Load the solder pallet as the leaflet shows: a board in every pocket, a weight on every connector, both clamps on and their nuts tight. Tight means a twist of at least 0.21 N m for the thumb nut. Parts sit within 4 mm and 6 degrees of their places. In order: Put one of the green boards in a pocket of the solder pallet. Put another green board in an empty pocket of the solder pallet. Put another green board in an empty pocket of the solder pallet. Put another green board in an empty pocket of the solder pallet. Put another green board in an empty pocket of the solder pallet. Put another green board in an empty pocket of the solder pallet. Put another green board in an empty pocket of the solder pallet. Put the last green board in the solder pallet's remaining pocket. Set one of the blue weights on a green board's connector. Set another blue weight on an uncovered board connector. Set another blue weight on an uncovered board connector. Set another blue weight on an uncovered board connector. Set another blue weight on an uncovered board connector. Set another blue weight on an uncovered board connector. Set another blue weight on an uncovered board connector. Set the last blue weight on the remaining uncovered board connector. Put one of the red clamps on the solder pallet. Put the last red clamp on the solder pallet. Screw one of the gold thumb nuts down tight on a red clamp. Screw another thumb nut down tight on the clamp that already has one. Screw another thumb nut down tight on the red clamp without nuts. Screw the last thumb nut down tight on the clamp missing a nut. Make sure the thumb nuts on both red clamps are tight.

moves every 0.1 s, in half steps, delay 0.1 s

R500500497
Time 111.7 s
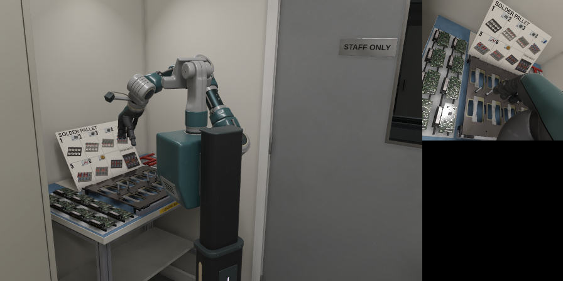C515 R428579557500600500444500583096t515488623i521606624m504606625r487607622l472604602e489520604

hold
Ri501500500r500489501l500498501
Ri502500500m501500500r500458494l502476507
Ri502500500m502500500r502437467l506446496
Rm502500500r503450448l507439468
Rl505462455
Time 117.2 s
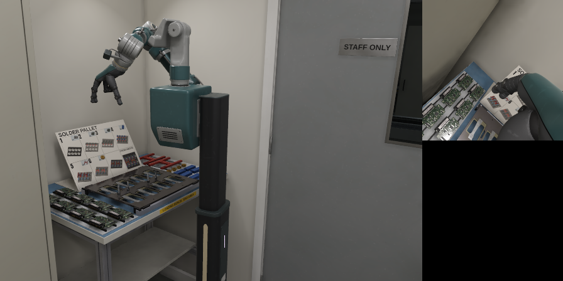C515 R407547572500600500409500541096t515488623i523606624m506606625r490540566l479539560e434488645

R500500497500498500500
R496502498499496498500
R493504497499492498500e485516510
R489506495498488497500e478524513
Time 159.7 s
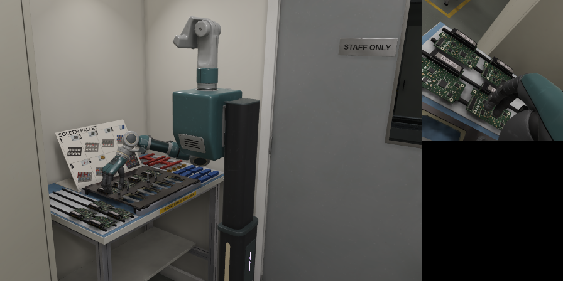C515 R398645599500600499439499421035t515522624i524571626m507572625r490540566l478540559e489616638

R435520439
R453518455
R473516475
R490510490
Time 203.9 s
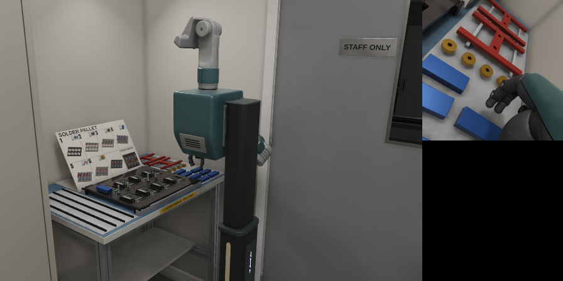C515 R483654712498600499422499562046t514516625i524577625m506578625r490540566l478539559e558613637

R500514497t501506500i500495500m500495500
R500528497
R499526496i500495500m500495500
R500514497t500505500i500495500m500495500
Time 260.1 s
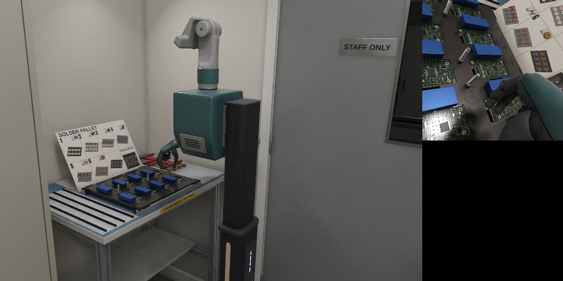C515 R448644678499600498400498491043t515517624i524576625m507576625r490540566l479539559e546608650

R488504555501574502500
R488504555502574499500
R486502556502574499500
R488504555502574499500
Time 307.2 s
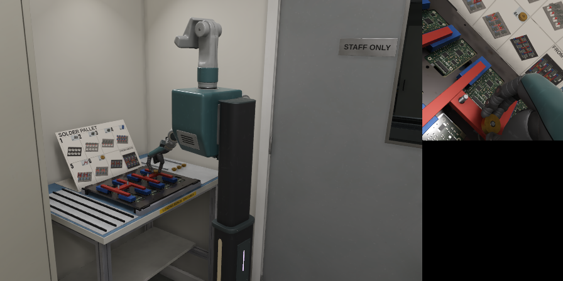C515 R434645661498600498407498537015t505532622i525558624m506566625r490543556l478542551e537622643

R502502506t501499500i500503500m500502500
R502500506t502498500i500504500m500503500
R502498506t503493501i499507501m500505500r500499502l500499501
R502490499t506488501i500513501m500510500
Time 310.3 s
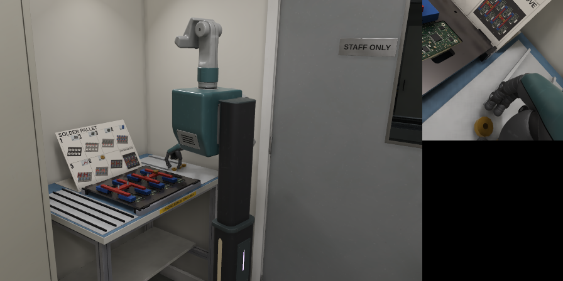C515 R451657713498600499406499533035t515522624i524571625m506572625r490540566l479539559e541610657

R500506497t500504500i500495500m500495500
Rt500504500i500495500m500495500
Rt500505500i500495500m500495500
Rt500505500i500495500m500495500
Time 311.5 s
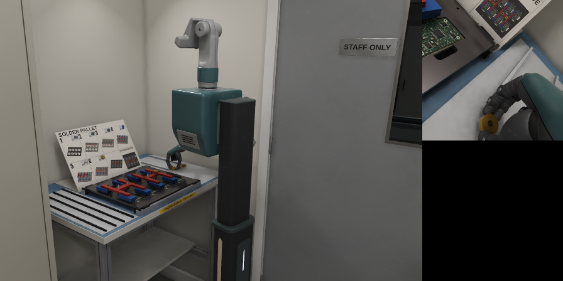C515 R451657712498600499406499533020t515529624i524564626m506564625r490540562l479540556e541610657

R482454454500468500500r500500497l500500498
R475458434500448500500
R470464423500436500500r500501497l500501498e481494511
R469470421500432500500
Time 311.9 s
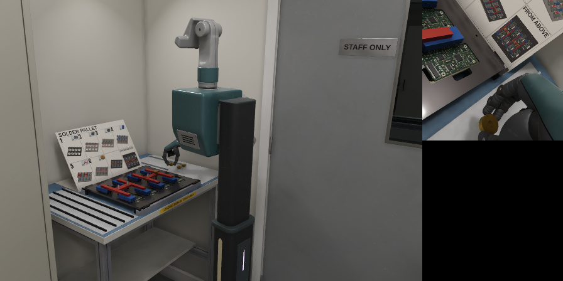C515 R448648704499600499401499511020t515529624i524563625m506564625r491540559l479540553e542608659

R468474417498432501500
R468474417498432501500r499501499l500501499
R468474417500430500500
R468474417500430500500
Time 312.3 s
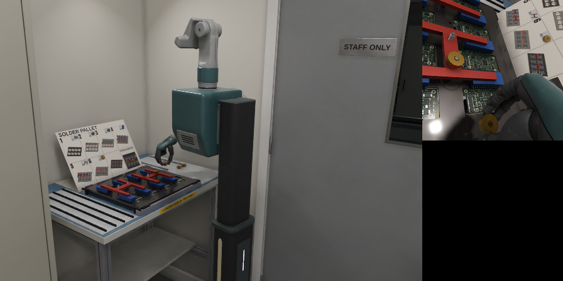C515 R441642687498600499408498462020t515529624i524563625m506564625r490541557l478541552e535607661

R468474417499432498500
R468474417499432498500
R467478418499430498500
R467482418500432500500
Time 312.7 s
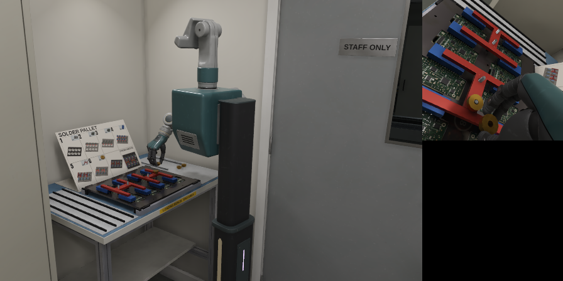C515 R435637669499600500439499421020t515529624i524563625m506564625r490542556l478542551e522605663

R469492421498442501500
R475506430497454500500
R484516453499472498500
R491522477500488500500
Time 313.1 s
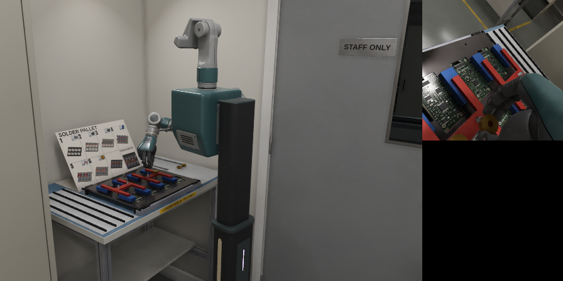C515 R428636653499600499478499402020t515529624i524563625m506564625r490542556l478542551e508605662

R499514491
hold
hold
hold
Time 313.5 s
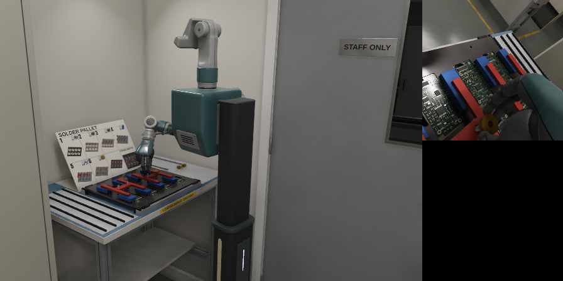C515 R427639650499600499484499401020t515529624i524563625m506564625r490542556l478542551e506605660

R499508498
R499516498
R500518497
R500514497
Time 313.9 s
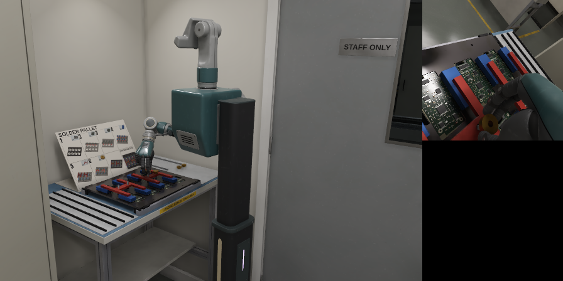C515 R427641651499600499484499401020t515529624i524563625m506564625r490542556l478542551e506606660

R500510497
R500508497
hold
hold
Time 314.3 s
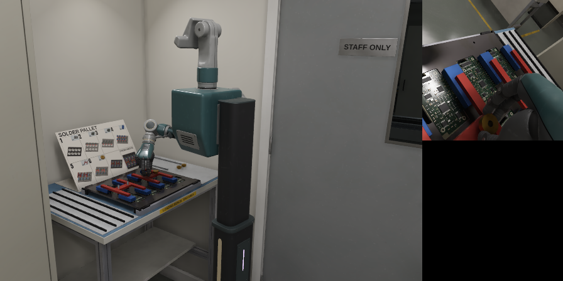C515 R427643651499600499483499401020t515529624i524563625m506564625r490542556l478542551e507607659

R498500497502526499500t500514496i499493498m500493497r500501499
R498500497502556499500t500515496i499492498m500492497
R498500497501584502500t501518494i498491497m500492497
R498500497501602502500t501519494i498490497m500491497
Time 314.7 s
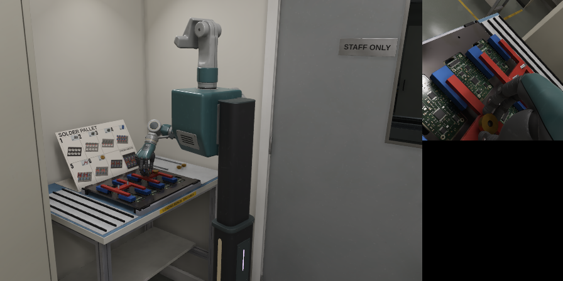C515 R427643651500600500457500410019t515529624i524563625m506563625r490543556l478542551e511609659

R498500497500612500500m500492497
R498500497500614500500t501518494e564540455
R498500497501614502500i499491497
R498500497501610502500
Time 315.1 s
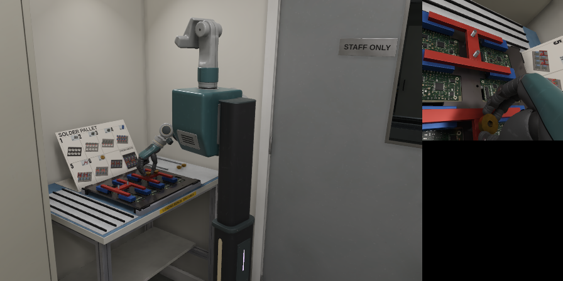C515 R427643651500600499404500470019t515529624i524563625m506563625r490543556l478542551e526616652

R498500497501594502500t502517495i498492498m500493497
R499498498500570500500
R499498498500538500500
R499500498502514499500t503517495
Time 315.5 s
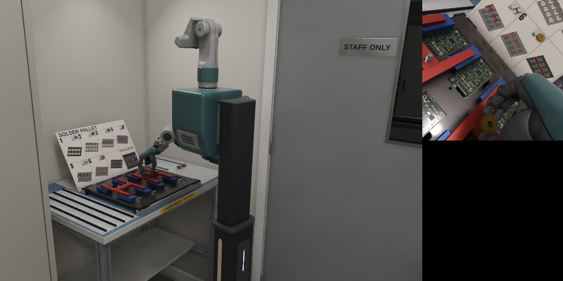C515 R427644651499600498405499531020t514528624i524563625m507563625r490543556l478542551e529625640

hold
Rt503516496i499493498m499494498
Rt502512497i499495498m499495498
R496498498501498502500t500504499i500498499m500498499
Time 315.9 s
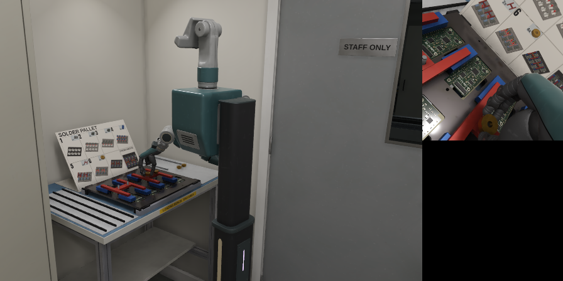C515 R427644651499600499406499534020t515528624i524563625m506563625r490543556l478542551e528626639

R493498497501498504500t499500500i500501500m501501500
R492498499503500508500t499500500i500502500m501502500
R486498498504500509500t500500499i500503500m500503500
R478498489t500501499i500503500m500503500
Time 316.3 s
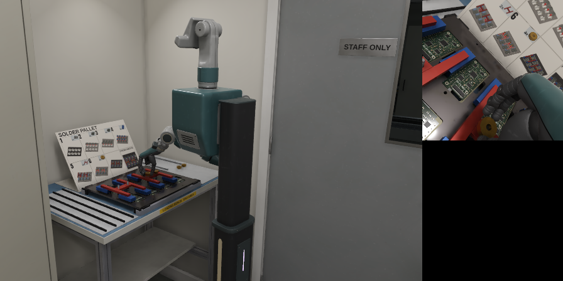C515 R425643651494600500406495534027t514522625i524564625m507564625r490543556l478542551e529626638

R469500480t501500499i500507500m500506500r500499501l500499501
R462500488501498502500i500507500m500507500r500497503l500500503
R459500504t502506499r500498506l501498505
R472500522t500508499l500499503
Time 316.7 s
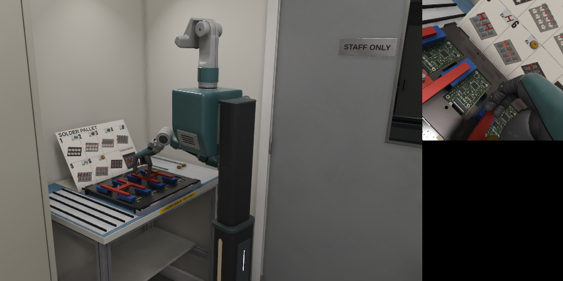C515 R419643649492600501406492534041t516515625i524571625m507571625r490540558l478541553e525627636

R487500534t498508499r500500503l501498504
R509502533t496506499r500500502
R526502526t495502500r500500502l501499503
R536502506r500500502
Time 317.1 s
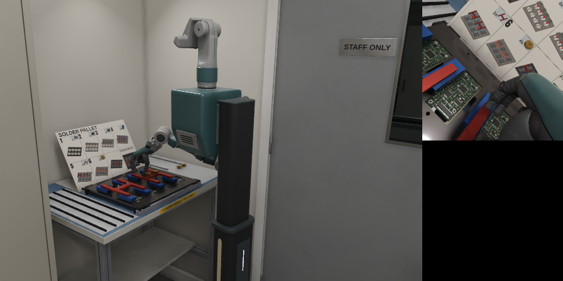C515 R417643656492600501406492534031t517527623i524572625m507572625r490540563l479539558e522625639

R539502489t497495501r500500502
R531502471t498491502r500500502l500500501
R514504458t501488502
R493504456t504488502
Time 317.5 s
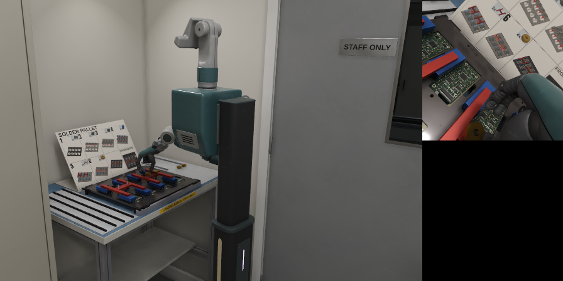C515 R424643655492600502406491534030t508527623i524572625m507572625r490540565l479539559e529625639

R474502460t509492502
R462500481t510498501
R458500503t508504500
R472502522t504506500
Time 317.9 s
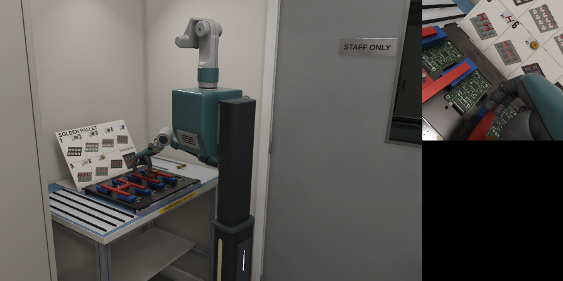C515 R419643649492600501406492533045t517512625i524572625m507572625r490540566l479539560e525627636

R489500532t500507500
R510500532t497506500
R527500528t494504499
R540502511t492500500
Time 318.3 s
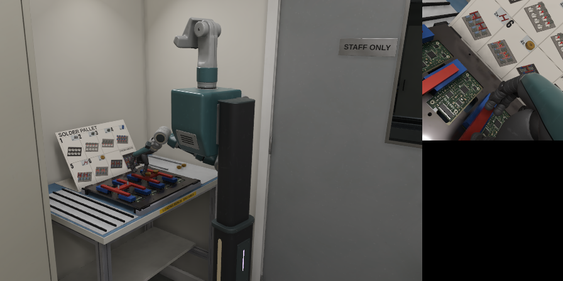C515 R417643655492600501406492534032t523525624i524572625m507572625r490540566l479539560e522625639

R543504492t491494500
R532504470t493489501
R518504456t497484502
R495504455t502484502
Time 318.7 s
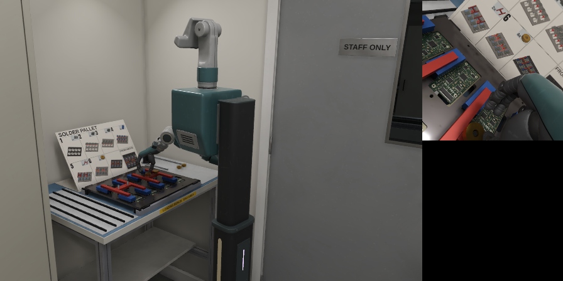C515 R424643655492600502406491534029t508528622i524572625m507572625r490540566l479539560e529625639

R474504460t507489502
R462502481t509497501
R461500503t508503501
R472500522t506508500
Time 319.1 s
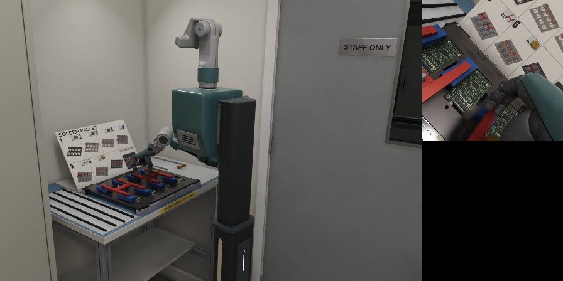C515 R419644649492600501406492533049t514509625i524572625m507572625r490540566l479539560e525627636

R486500532t501511500
R509500533t497512500
R528500529t494509500
R540502511t492503500
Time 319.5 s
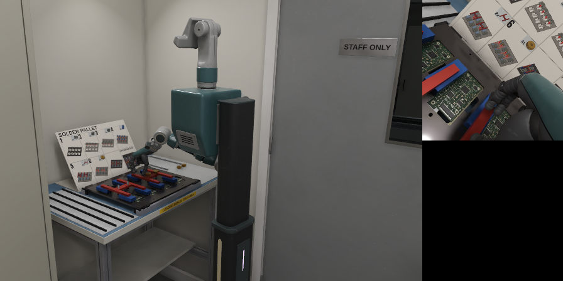C515 R417643655492600501406492534033t524524624i524572625m507572625r490540566l479539560e522625639

R543504492t490496500
R534504471t491490501
R521504461t495483502
R509504464t501481503
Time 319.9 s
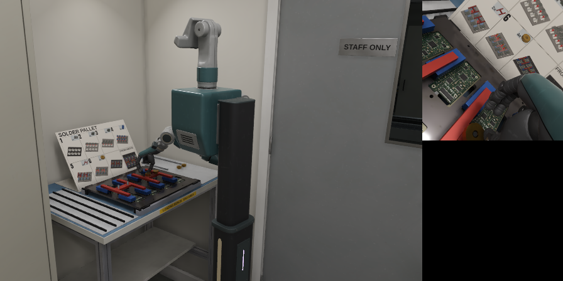C515 R424643655491600502406491534024t508533622i524572625m507572625r490540566l479539560e529625639

Rt506483503
Rt509491501
Rt505502500
Rt503506500
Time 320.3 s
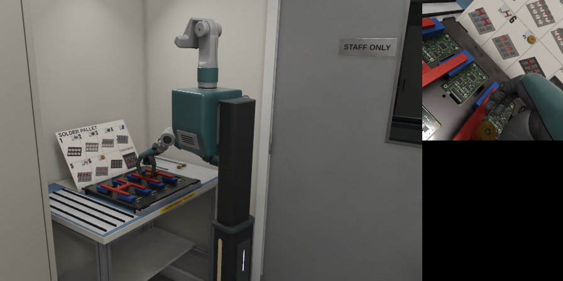C515 R424644651492600501406492533044t514514625i524572625m507572625r490540566l479539560e529626637

Rt501507500
R500500497t500506500
R500500497t500506499
Rt500506499
R499500498t500506499
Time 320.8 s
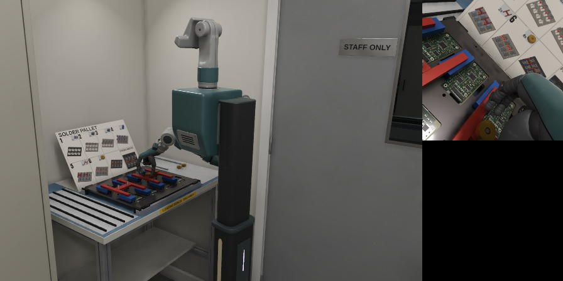C515 R425644651492600501406492533039t515518625i524572625m507572625r490540566l479539560e530626637

Rt500506499
Rt500507499
R491500491
R480500482t500508499
R466498483
R459498497t501510499
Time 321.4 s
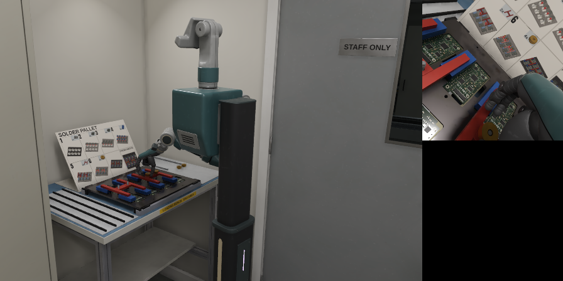C515 R423644650492600501406493533040t514518624i524572625m507572625r490540566l479539560e528627636

R463498517t500511499
R479500532
R500500534t498502500
R520498528t499495501
